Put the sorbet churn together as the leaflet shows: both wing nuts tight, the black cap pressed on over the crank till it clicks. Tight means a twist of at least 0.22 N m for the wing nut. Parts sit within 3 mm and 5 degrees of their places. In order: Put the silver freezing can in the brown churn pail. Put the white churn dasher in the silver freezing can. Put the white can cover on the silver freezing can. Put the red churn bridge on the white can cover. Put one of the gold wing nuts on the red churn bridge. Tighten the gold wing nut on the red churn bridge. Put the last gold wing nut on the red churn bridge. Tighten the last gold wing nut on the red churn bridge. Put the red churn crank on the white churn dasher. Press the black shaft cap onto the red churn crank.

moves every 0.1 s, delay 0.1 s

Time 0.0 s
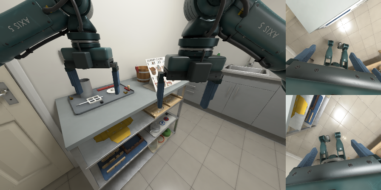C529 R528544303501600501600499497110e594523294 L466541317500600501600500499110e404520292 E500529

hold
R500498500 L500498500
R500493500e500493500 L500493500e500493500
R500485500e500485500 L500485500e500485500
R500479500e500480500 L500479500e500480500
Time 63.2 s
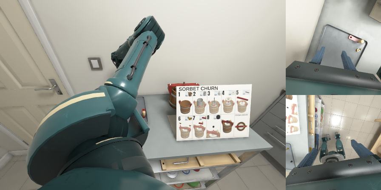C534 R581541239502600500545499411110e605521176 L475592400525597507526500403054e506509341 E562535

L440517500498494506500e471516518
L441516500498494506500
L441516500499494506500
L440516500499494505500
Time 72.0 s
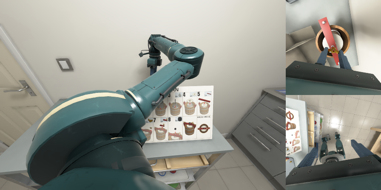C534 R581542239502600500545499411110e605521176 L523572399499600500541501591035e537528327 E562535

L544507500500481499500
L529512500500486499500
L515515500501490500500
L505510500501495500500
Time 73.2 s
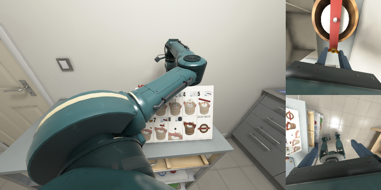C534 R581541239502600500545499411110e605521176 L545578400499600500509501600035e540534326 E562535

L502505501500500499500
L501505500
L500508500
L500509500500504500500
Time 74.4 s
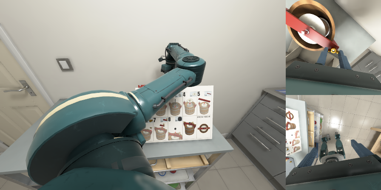C534 R581541239502600500545499411110e605521177 L546582400499600500594501533035e540534326 E562535

hold
L500501502501500500500
hold
hold
L500501502501500500514
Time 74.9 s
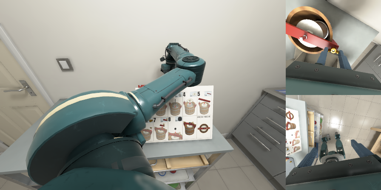C534 R581541239502600500545499411110e605521177 L546582400499600500596501529035e540534326 E562535

L500501502501499500508
hold
L500499500500500500500
L501499498
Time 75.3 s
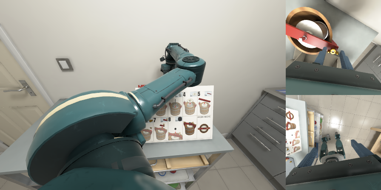C534 R581541239502600500545499411110e605521176 L546583400499600501596500529043e540534326 E562535

L503500490
L503500482
L493499481500501500500
L480499486500502500500
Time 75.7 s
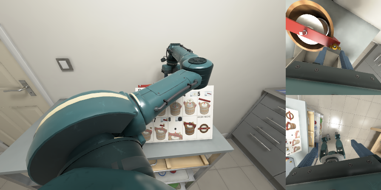C534 R581541239502600500545499411110e605521176 L546583394500600501596500528043e544534319 E562535

L474500495500502500500e502496496
L475501504500502500500e496495505
L481502513500503500500
L488502519
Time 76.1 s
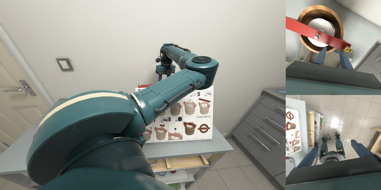C534 R581541239502600500545499411110e605521176 L536583395500600501597499525043e543532321 E562535

L495501522500502501500
L500501523500502501500
L511501518500502500500
L520500510500502500500
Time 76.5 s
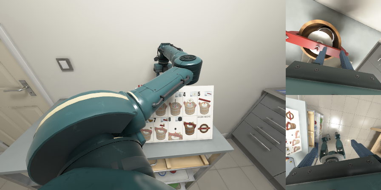C534 R581541239502600500545499411110e605521176 L536583404499600501598501522042e537534329 E562535

L522500499500503500500
L519500490500503499500
L514500483500502499500
L507500480500502500500e515496479
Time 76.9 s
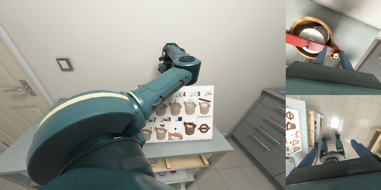C534 R581541239502600500545499411110e605521176 L544583401499600501598500518043e540534326 E562535

L498500478500503500500
L488500480500503500500
L480500490500502500500
L478500500500502500500
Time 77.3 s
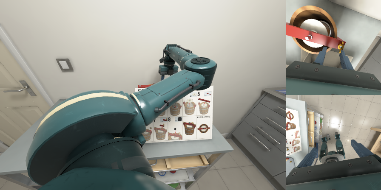C534 R581542239502600500545499411110e605521176 L540584394500600501599500514043e544533319 E562535

L480500511500502500500
L486500520499502501500
L494500525499503501500
L500500526501502500500
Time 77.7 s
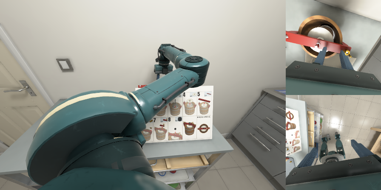C534 R581542239502600500545499411110e605521176 L534583401499600500600501510043e539534327 E562534

L511501519501502500500
L520500510500502500500
L524500499500503499500
L522500490500503499500e508498489
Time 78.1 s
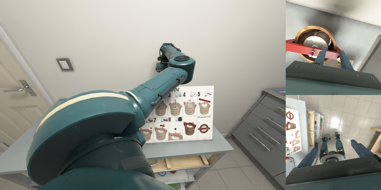C534 R581542239502600500545499411110e605521176 L541583406499600501600500507043e535535331 E562535

L515500481500503500500e515497481
L505500477500502500500e517496478
L497500477500502500500
L490499479500503500500
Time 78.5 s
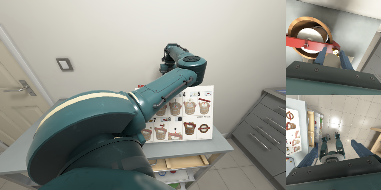C534 R581541239502600500545499411110e605521176 L544583397500600501600500503043e542533322 E562535

L481499488499503500500
L476501499499503500500
L479501511
L486501519500502500500
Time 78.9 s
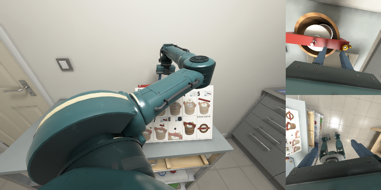C534 R581541239502600500545499411110e605521176 L536583396500600501600500499043e542533322 E562535

L494501522500503500500
L500501522500502501500
L511501518500502500500
L520501511500502500500
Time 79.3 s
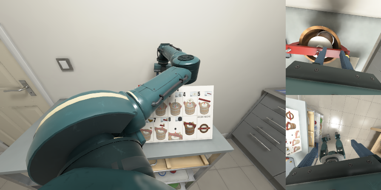C534 R581541239502600500545499411110e605521176 L536584405500600500600500495042e536534331 E562535

L524500501501502500500
L522500492501503500500
L515500484500503499500e513495484
L505500479500502499500
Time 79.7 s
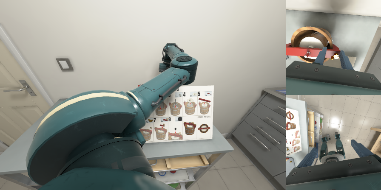C534 R581541239502600500545499411110e605521176 L544584403500600501600500491043e538534328 E562535

L497499478500502500500
L490499480500503500500
L483499489500503500500
L478500499499502500500
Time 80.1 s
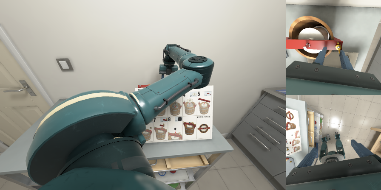C534 R581542239502600500545499411110e605521176 L540584395500600502599500487043e543533320 E562535

L479500510499502501500
L484500518500502501500
L493501522500502500500
L501502523500502500500
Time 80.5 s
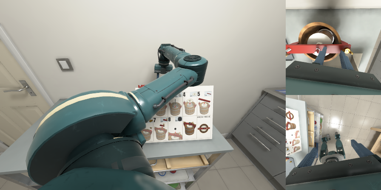C534 R581541239502600500545499411110e605521176 L535584401500600501599500484043e539533327 E562535

L510502520500502500500
L518501514500503500500
L522500504501503500500
L521500494501502500500
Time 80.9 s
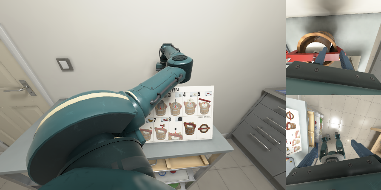C534 R581541239502600500545499411110e605521176 L541584407499600501598501480042e534535333 E562535

L513500485501502499500e514494484
L503500481500502499500e516493480
L498499486
L498499494
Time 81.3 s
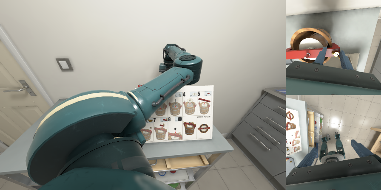C534 R581541239502600500545499411110e605521176 L543584401500600501598500478043e539533326 E562535

hold
hold
L505504497500501500485
L510508496500501500460
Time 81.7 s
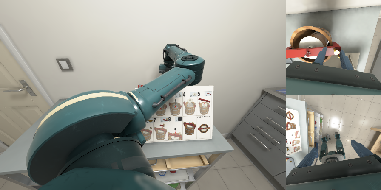C534 R581541239502600500545499411110e605521176 L544585400500600501597500477041e540534326 E562535

L508506497500500500460
hold
hold
hold
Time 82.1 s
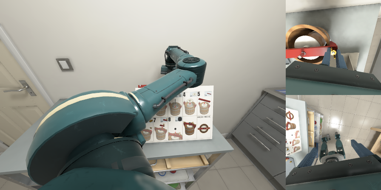C534 R581542239502600500545499411110e605521176 L546586400500600501597500477016e541535325 E562535

hold
L500500500500504500500
L500500501500521500500
L500500501500539500500
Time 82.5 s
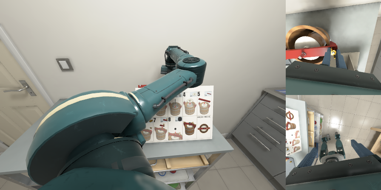C534 R581542239502600500545499411110e605521176 L546586400500600501596500471016e541535325 E562535

L500500501500545500500e498496501
L500500501500542500500
L500500500500536500500
L500500500500530500500
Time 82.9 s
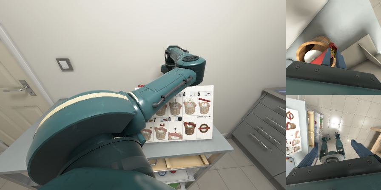C534 R581541239502600500545499411110e605521176 L546586400501600501556500417016e540533325 E562535

L500500501500524500500
L500500501500518500500
L500500501500511500500
hold
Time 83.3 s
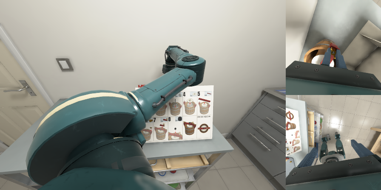C534 R581541239502600500545499411110e605521176 L546586400501600500533500406016e540534325 E562535

hold
L500500501500502500524
hold
hold
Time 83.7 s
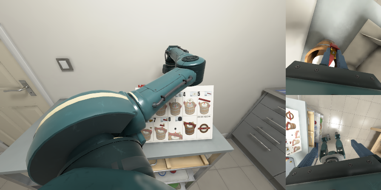C534 R581541239502600500545499411110e605521176 L546586400501600500532500405030e540534326 E562535

hold
hold
hold
L500498500
L500488500
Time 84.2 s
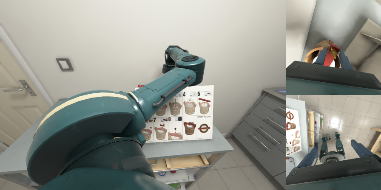C534 R581541239502600500545499411110e605521176 L546586400501600500531500405040e540533326 E562535

L499479500501500500514
L493475497501499499500e499483496
L485476493500497499500
L471483487500495499500
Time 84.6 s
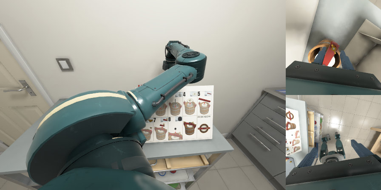C534 R581541239502600500545499411110e605521176 L544577399502600501532500405054e539527324 E562535

L459491482500495499500
L453498479501494498500e506489485
L449503478501493498500e504490488
L448507476501493498500e502493492
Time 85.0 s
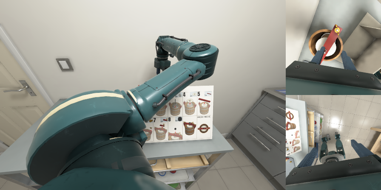C534 R581541239502600500545499411110e605521176 L526574391505600502540500409054e542523317 E562535

L448509476501493498500e500494496
L449512477501492498500e497496502
L449514478501492498500e494497508
L449517478501492499500e492498511
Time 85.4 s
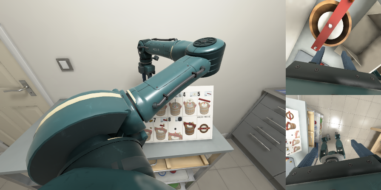C534 R581541239502600500545499411110e605521176 L506578382508600505549500413054e542521317 E562535

L451519478501492499500
L451519478501492498500
L450519479501492498500
L451521480501492498500
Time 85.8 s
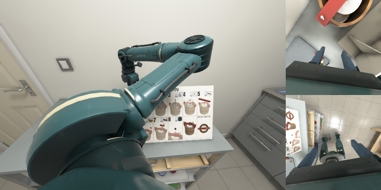C534 R581541239502600500545499411110e605521176 L481586371511599508561500421054e534520326 E562535

L452524480501493499500
L453526479502493499500
L454527479502492499500
L455529481502493498500
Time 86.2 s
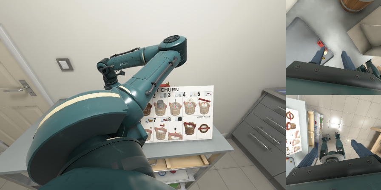C534 R581541239502600500545499411110e605521176 L460597362513598512569500428054e520522340 E562535

L456532484501493499500
L462535486501494499500
L469535489501495499500
L479529492501496500500
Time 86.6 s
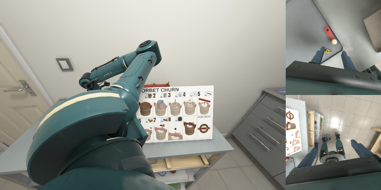C534 R581541239502600500545499411110e605521176 L442612355514598516576499435054e500528352 E562535

L489521495501497500500
L496511498
hold
hold
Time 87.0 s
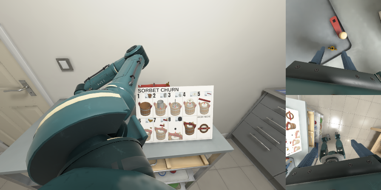C534 R581541239502600500545499411110e605521176 L437620354514598517578500438054e495530354 E562535

hold
hold
L500507500
L500515501
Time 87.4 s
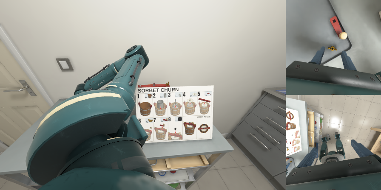C534 R581541239502600500545499411110e605521176 L437621354514598517578500438054e495530354 E562535

L499519501
L500520501
L500517500
L499511500
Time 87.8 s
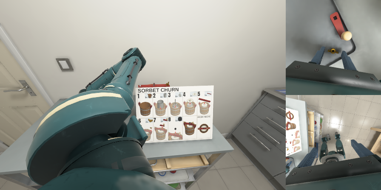C534 R581541239502600500545499411110e605521176 L437629354514598517578500438054e491533355 E562535

L499506500
L500502500
hold
L500499500500499501460
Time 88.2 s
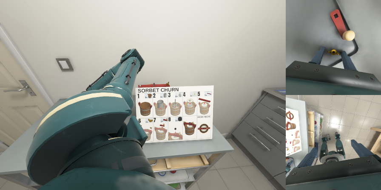C534 R581541239502600500545499411110e605521176 L437631354514598517578500438054e490534355 E562535

L500500500500499501460
L500500500500500500460
L500500500500500500460
L500500500500500500464
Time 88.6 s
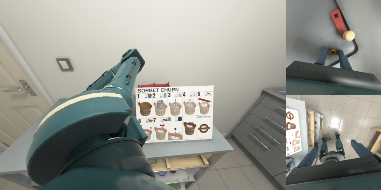C534 R581541239502600500545499411110e605521176 L437631354513598517579500438035e491533355 E562535

hold
L500499500
L500492501
L500485501
L500479500
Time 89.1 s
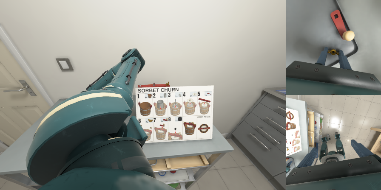C534 R581541239502600500545499411110e605521176 L437629354513598517579500438035e491533355 E562535

L500477500e507489496
L501480500e506489496
L501485500e506494497
L500492500e503499499
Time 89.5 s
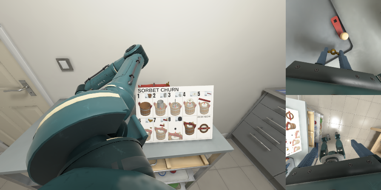C534 R581541239502600500545499411110e605521176 L437619354513598517579500438035e496528353 E562535

hold
hold
hold
L501488501500496500500
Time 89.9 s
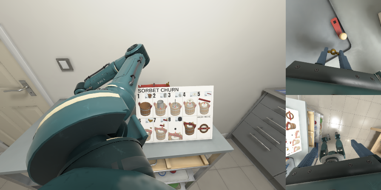C534 R581541239502600500545499411110e605521176 L437618354513598517579500438035e496529353 E562535

L503474503500490500500
L508463507500482500500
L513457512500475500500
L522457517500471500500
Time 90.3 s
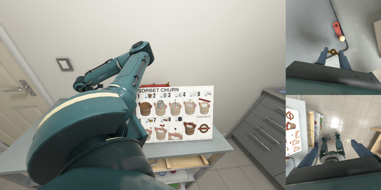C534 R581541239502600500545499411110e605521176 L440606357509598519590501456035e507524348 E562535

L529461521500469499500
L532467524500468500500
L533472526500468500500
L536477527500468500500
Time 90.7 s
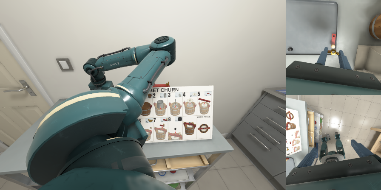C534 R581541239502600500545499411110e605521176 L452589366499598521600501501035e526523336 E562535

L538481528500468499500
L539484528501468499500
L540486528501468500500
L541489529500468500500
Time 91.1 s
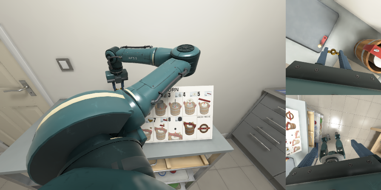C534 R581541239502600500545499411110e605521176 L469581378489598519588501547035e538529326 E562535

L542492530500468499500
L541495531501470499500
L538498529501473500500
L530503523501479500500
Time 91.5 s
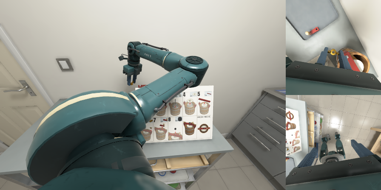C534 R581541239502600500545499411110e605521176 L488578391481598512558501582035e541536325 E562535

L519507516501486499500
L509505508e498501503
L502502502500498499500e499498501
L500500500e500497499
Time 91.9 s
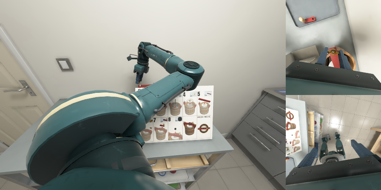C534 R581542239502600500545499411110e605521176 L495580397480598509543501590035e540538327 E562535

hold
hold
L503502499
L507505498500499500500
